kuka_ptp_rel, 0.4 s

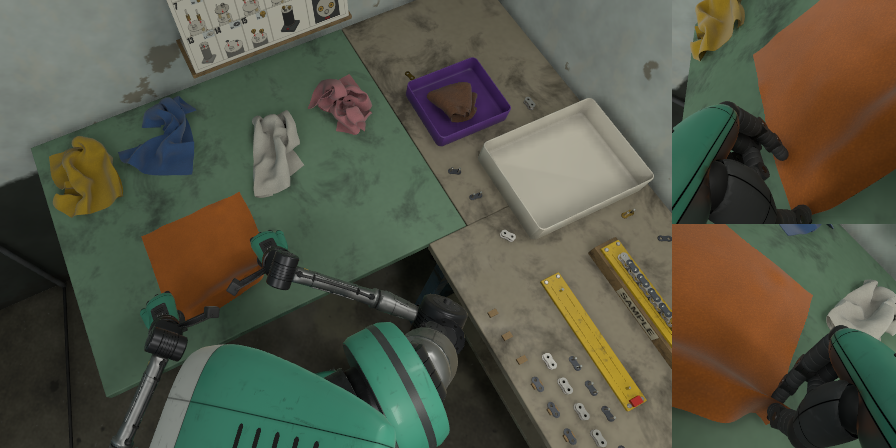R joints 17 35 -39 120 9 -80 49, 434 -123 859, 0 0 -100, 100 0 0, 0, tips 15 40 123, 17 53 124, 7 44 63, -10 43 56, -22 42 51. L joints 10 32 -40 122 -1 -80 53, 411 116 838, 2 1 -100, -100 -8 -2, 29, tips 15 -16 124, 15 -77 125, 6 -43 74, -10 -40 66, -22 -39 60. Torso joints 311. Base. Camera -5 -93 2042, 35 -17 -92, -45 -89 0

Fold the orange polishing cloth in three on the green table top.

L: PTP_REL {A1 -0.15, A2 -0.09, A3 -0.15, A4 -0.45, A5 -0.26, A6 0.47, A7 0.13}
L: GRIP(26.4)
L: SET_thumb({thumb_x -0.3, thumb_y -1.9, thumb_z -0.1})
L: SET_index({index_x -0.1, index_y 2.4, index_z 0.3})
